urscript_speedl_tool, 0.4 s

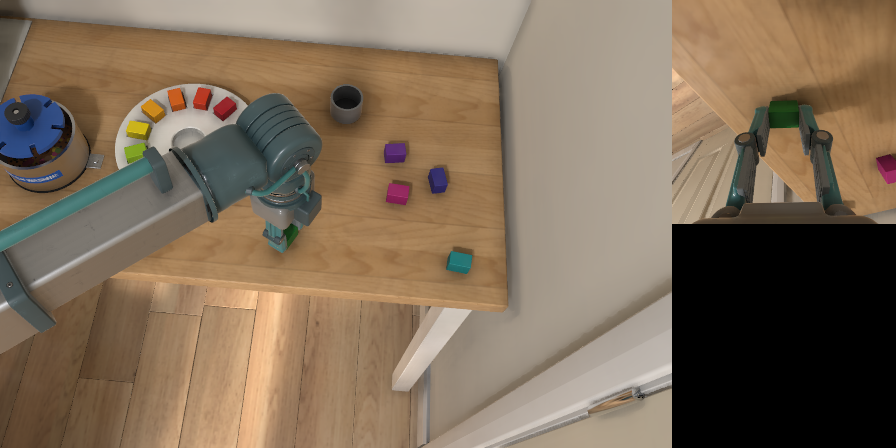R -39 772 357, 0 100 0, 54 0 84, 29. Base. Camera 801, 3 90 43, 100 -4 0

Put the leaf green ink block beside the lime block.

speedl(in_tool([0.010, -0.003, -0.034, 0.00, 0.00, 0.02]), a=5)
rq_move(201)
set_base([0.000, 0.000, 0.000])
